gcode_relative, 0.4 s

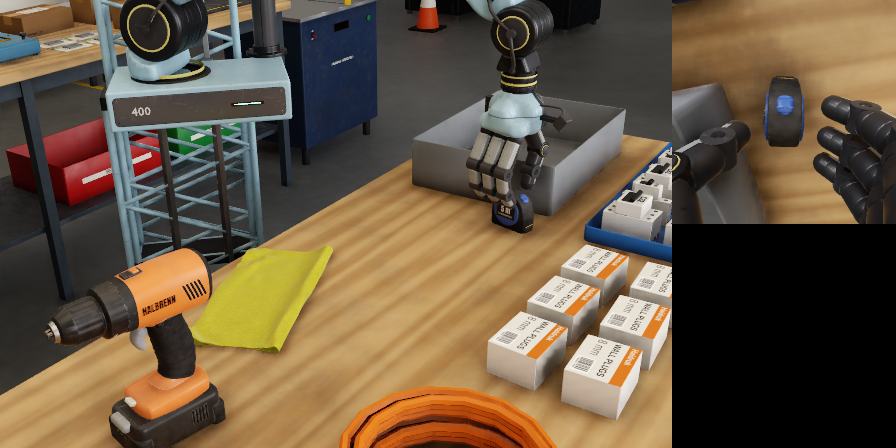R 440 596 80, 0 0 -100, 52 -85 0, 61, tips 0 -43 176, 30 41 178, 0 41 178, -30 41 178. Camera 1695 116 641, -89 12 -43, 14 99 -3

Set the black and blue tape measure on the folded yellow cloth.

G91 G1 X-0.4 Y0.2 Z-19.6 A0.0 B0.0 C0.0 S62.1
